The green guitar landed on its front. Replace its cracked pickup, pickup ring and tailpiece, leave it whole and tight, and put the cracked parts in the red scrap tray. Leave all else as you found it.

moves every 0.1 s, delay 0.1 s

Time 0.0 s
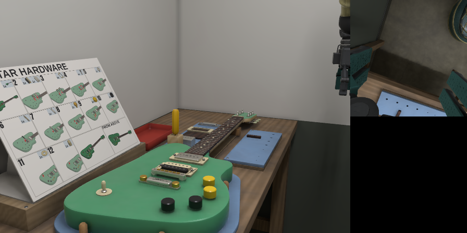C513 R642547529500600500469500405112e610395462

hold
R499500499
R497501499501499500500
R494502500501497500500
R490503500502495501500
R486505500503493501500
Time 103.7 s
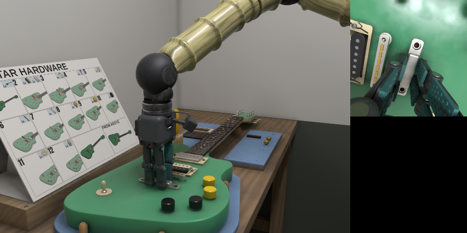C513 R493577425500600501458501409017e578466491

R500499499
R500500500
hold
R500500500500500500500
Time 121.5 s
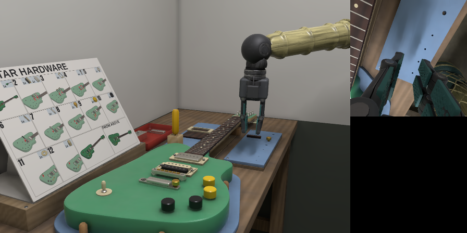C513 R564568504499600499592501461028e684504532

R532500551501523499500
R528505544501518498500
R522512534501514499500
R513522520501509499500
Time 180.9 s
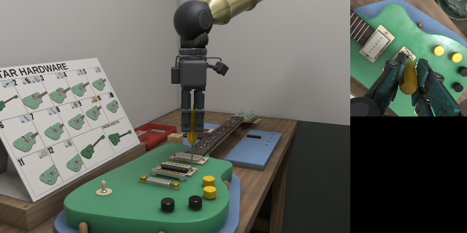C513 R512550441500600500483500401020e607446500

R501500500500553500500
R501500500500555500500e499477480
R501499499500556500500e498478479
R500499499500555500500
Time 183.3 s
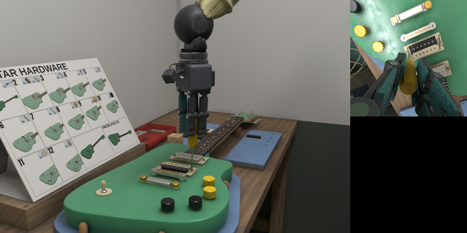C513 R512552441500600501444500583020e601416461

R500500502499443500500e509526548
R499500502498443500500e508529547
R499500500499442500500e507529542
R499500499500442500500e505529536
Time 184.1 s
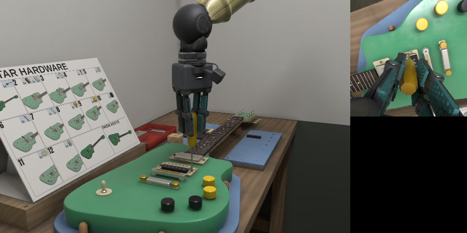C513 R512552441500600501428501431020e605438492

R500500499499446500500e503525522
R501500498500447500500e502523519
R501500498500447500500
R501500500499447500500e501521515
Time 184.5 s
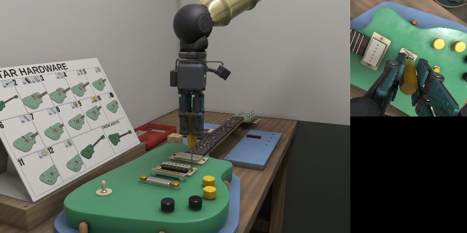C513 R512552441499600501501501400020e606448500

R500501500499448499500e501522515
R501501499500448499500
R501501499500447500500e499518510
R501501499500447500500
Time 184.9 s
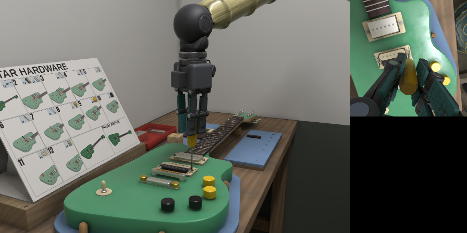C513 R512552441499600500572501431020e606456506

R500501499500448499500e499517509
R500501499500448499500
R501500499500447500500e500516508
R501501499500448500500
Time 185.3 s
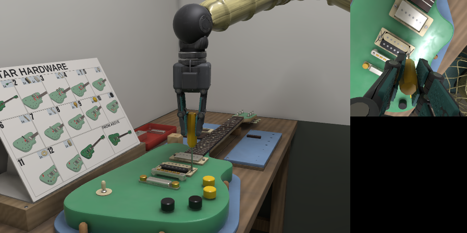C513 R512552441500600500600500504020e606463509

R501501500500449500500e500515507
R501501500500449500500
R502501500500448500500e500514506
R501501500500448499500
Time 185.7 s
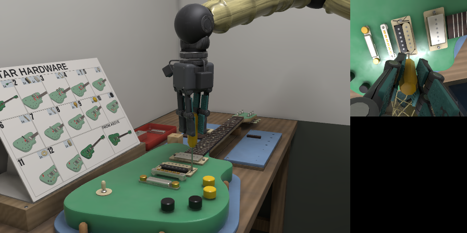C513 R513552441499600500568501573020e606469512

R500501500500449499500e499512505
R500500500500449499500
R501500500500449500500e499512504
R501500500500451500500
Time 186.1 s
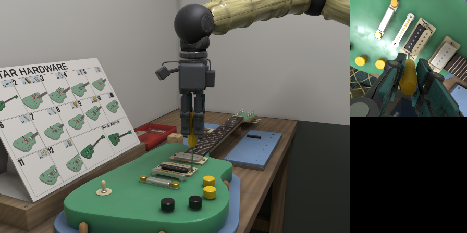C513 R513552441500600500497500600020e606473514

R501497500500467500500
R500494500500491499500
R500492499501517499500e499496498
R501495498501537500500e500492497
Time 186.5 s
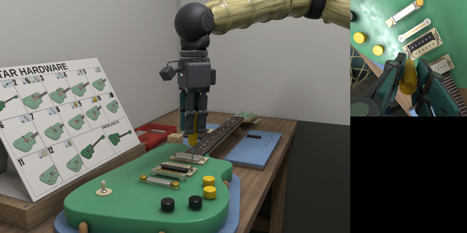C513 R513550441500600500480500598020e606474514

R500499499500547500500e500490496
R499499499500550500500
R499500499500551500500e500489495
R499499499500551500500
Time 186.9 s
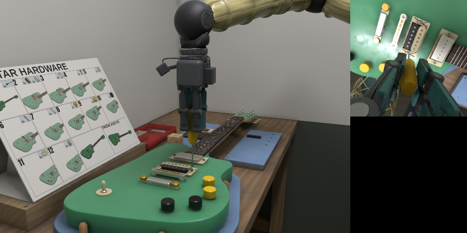C513 R513550441500600500552500586020e606469512

R500499500500552500500e500489495
R500499500500553500500
R500500499500553500500e500487494
R500499498501552500500
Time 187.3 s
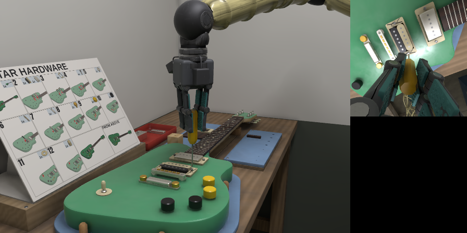C513 R513550441500600500597500523020e606463510

R500499498501552500500e500486493
R499499499500553500500
R500500500500553500500e500486492
R499500500500552500500
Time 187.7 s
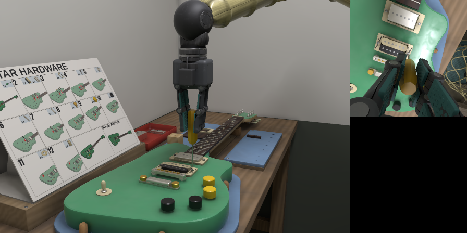C513 R512550441500600500584500446020e606457506

R499500499500552500500e499484490
R499499500500553500500
R500499500500553500500e500482488
R500498501500552500500
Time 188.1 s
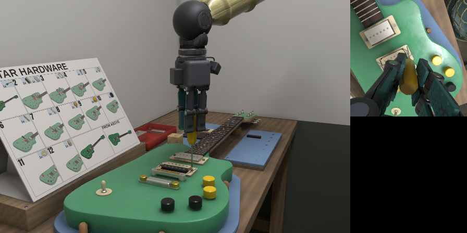C513 R512550440500600500520500402020e606449501

R500499501500553500500e499480485
R500499500501555500500e499480484
R500500499501555500500
R500499500500555500500e499477480
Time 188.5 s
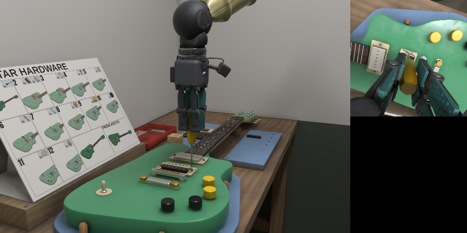C513 R512550441500600500441501419020e606440494

R500498500500556500500
R500499501500557500500e498474475
R500499500500557500500e497475472
R501500500500557500500e496474469
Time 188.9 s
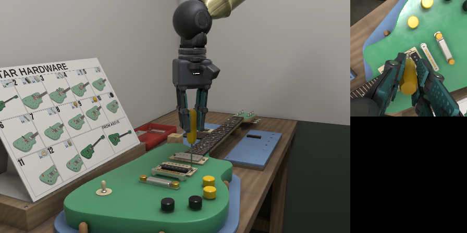C513 R512550441501600500400500492020e605429483

R500499499501541500500
R500499499501517500500
hold
hold
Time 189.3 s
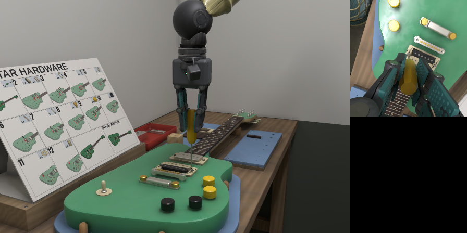C513 R512550441501600500404500528020e604423476

R501502499500510500500e500499497
R501504498500519500500
R500505498500514500500
R500504499500505500500
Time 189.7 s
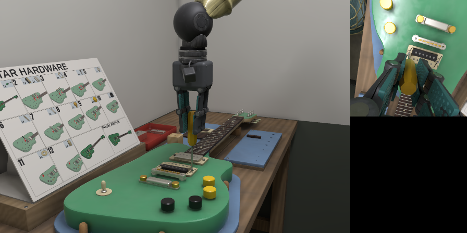C513 R512551441501600500411500545020e603422473

hold
hold
R500498500
R500494500
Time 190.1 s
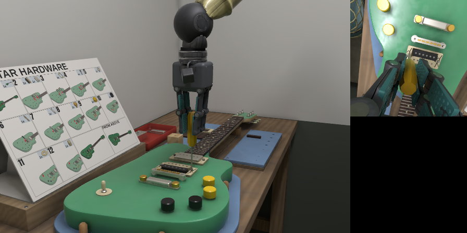C513 R512551441500600500411500546020e603422473

R500494499
hold
hold
hold
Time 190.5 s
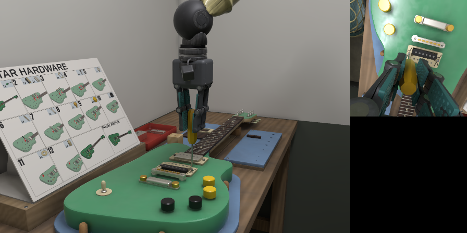C513 R512550441501600500411500546020e604421472

R500502501
R500504501
R500506501
R500505500
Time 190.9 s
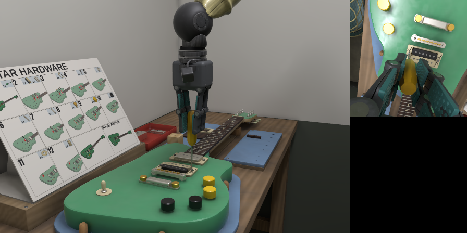C513 R512551441501600500411501546020e603422472

R500503500
hold
hold
R501501501500477501500e503511518
R500501501500453501500e506522533
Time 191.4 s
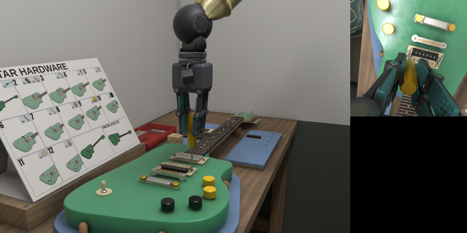C513 R512552441501600500409501542020e604424476

R499501501500444500500e505527535
R499501501500444500500e504529533
R499501500500444500500
R500501500500443501500e502526525
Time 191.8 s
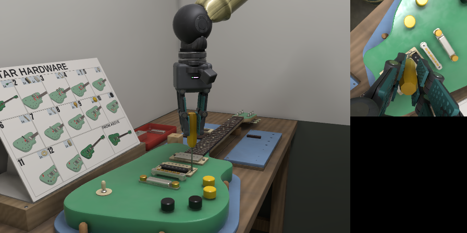C513 R512552441501600500408501461020e605435489

R500501499500443501500e502527524
R500501499500444500500e501526522
R500501498500445500500
R500501498500446500500e500522516
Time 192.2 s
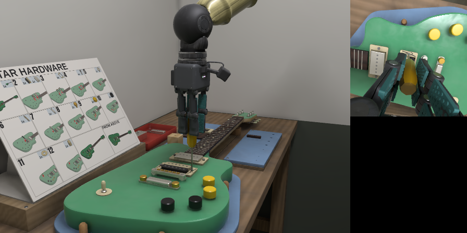C513 R512552441500600500468500405020e606445498

R500501498500446500500
R500502499499446500500e501522515
R501502498499446500500e500522514
R501502497500446500500e500521513
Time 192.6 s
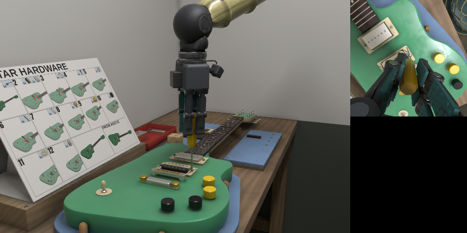C513 R512552441500600501547501412020e606454504

R500502498499446499500
R500502499499446499500e500519510
R502502499499447500500
R502501499499448500500e502517510
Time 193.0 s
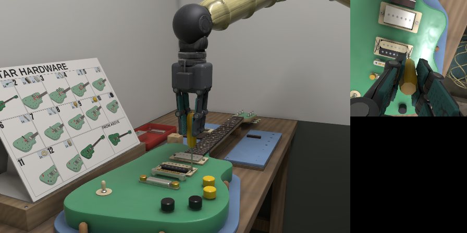C513 R512552440500600501596500473020e606461508

R501501500499448499500
R501502500499449499500e500516508
R502502500500449500500
R502502500500448500500e501514507
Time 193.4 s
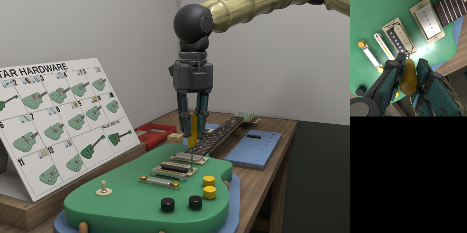C513 R513552441499600500588500548020e606466511

R501502500500449499500
R501502501500449499500e499514505
R501501501500449499500
R500501501500448499500e498513504
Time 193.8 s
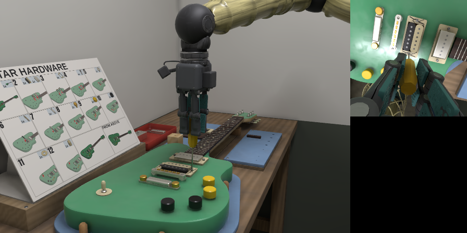C513 R513552441499600500529500596020e606472514

R500501500501449499500
R500499499501464499500
R501495500500488500500
R501494500500514500500e501498500
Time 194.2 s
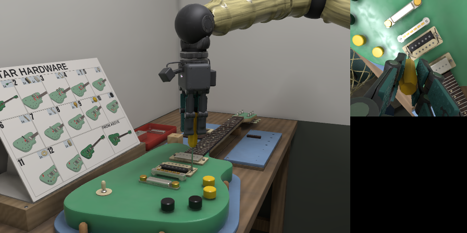C513 R513552441500600500470500595020e606474515

R502494500500535500500e501494498
R501498498501547500500e500490496
R500499498500550500500
R500500498500550500500e499487494
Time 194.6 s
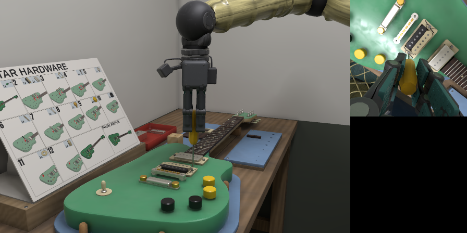C513 R513550441500600500524500597020e607470513

R499499499500550500500e499489495
R499500499500551500500
R499500499500551500500e500487494
R500499498500550500500
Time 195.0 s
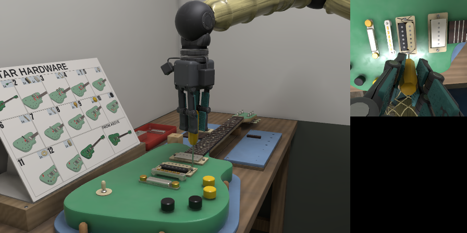C513 R513550441500600500585500553020e606465511

R500499499500551500500e500488494
R499498499500553500500
R499499499500553500500e499486492
R499499500500553500500
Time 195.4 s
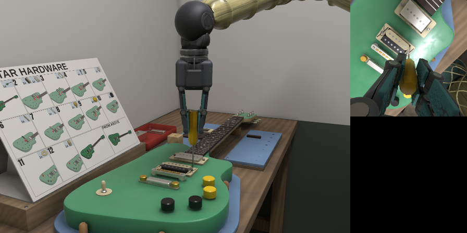C513 R513550440500600500597500477020e606459508

R499499500500553500500e499484490
R499498500500553500500
R499499500500552500500e499484489
R500500500500553500500
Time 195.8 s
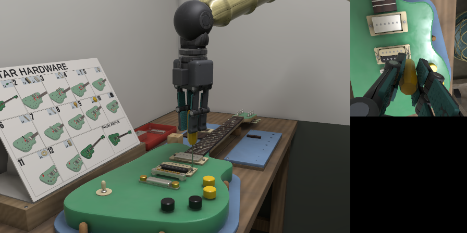C513 R512550441500600500551500414020e606451503

R500500501500553500500e499482487
R500499500500553500500e499482487
R500499501500553500500
R500499501500554500500e499478482
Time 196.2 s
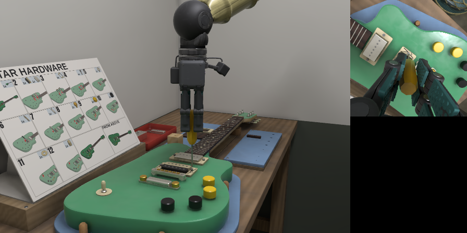C513 R512550441500600500473500404020e606443497

R500499500500547500500
R500499500500526500500
hold
hold
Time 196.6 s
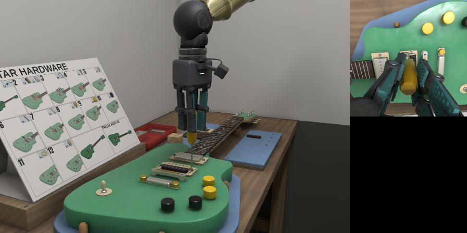C513 R512550441500600500428500431020e606437492

hold
R500501500
R500503500e499503502
R500504500e498504502
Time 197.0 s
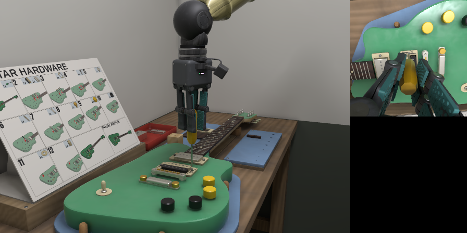C513 R512550441500600500428500431020e606438492

R500504500e498502501
R501502500e499501500
Re499501500
hold
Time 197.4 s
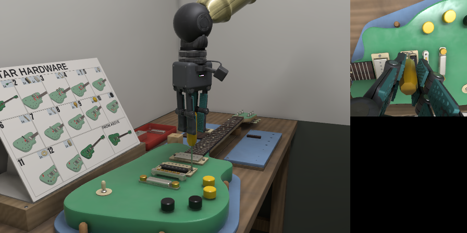C513 R512551441500600500428500431020e606438493

R500502500
R499502500500497499500
R500502498501478500500e499511508
R500501499500456500500
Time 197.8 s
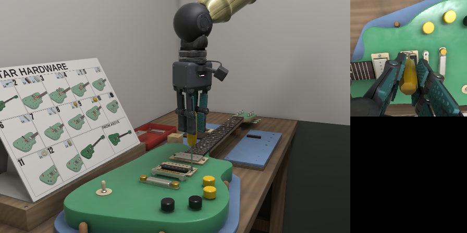C513 R512551441500600500432500427020e606440494

R501501500499447500500e502523519
R501501500499445500500e501524518
R500501498500445500500e500522516
R501501498500445500500
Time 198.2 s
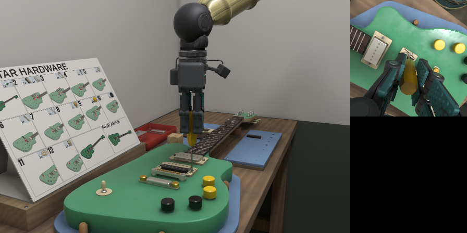C513 R512551441499600500505500400020e606449502

R501501498500446500500e499520512
R501501498500447500500
R500501499500448499500e498518509
R500501499500448499500
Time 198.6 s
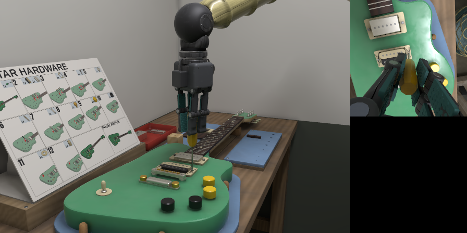C513 R512551441499600500576500435020e606457506

R501500499500449500500e500517509
R502500499500449500500
R502500500500448500500e499515507
R500501500500448499500
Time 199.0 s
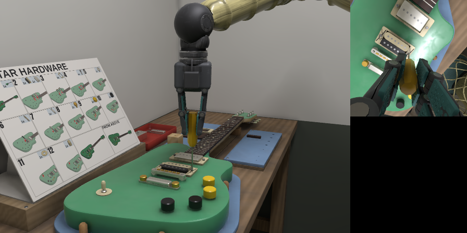C513 R513551441499600500600501508020e606463510

R500501500500448499500e498515506
R501501499501448500500
R501501500500448500500e499513505
R500500501500448499500
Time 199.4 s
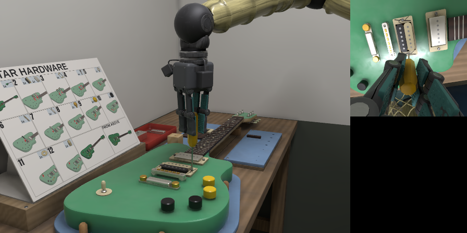C513 R513551441499600500564500576020e606469513

R500500501500448499500e500512505
R501500501500449500500
R501501501500449500500e499512504
R501500500501455500500
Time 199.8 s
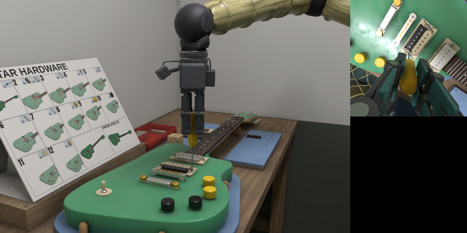C513 R513551441500600499491501600020e606474515

R500500499501470500500
R499500499501486499500
R499498500500501499500
R500497500500507500500e500500500
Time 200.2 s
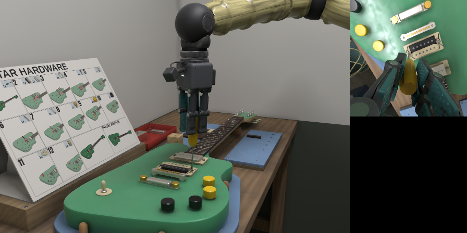C513 R512551441500600500456500590020e606475515

R500497499500505500500
R500498499500510500500
R500499499500529500500e500495498
R500500499500545500500
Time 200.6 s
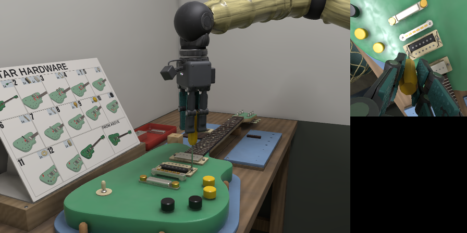C513 R512550441500600500472500596020e606474514

R500499499500551500500e500489495
R500499498501552500500
R500499498501552500500e500489495
R499499499500551500500
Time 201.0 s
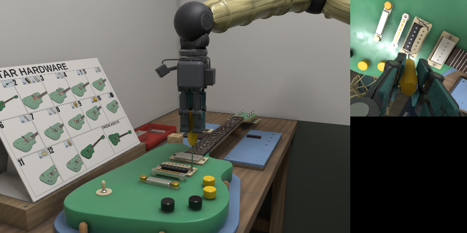C513 R513551441500600500547500588020e606469512

R500499499500536500500
R500499500500515500500
hold
hold
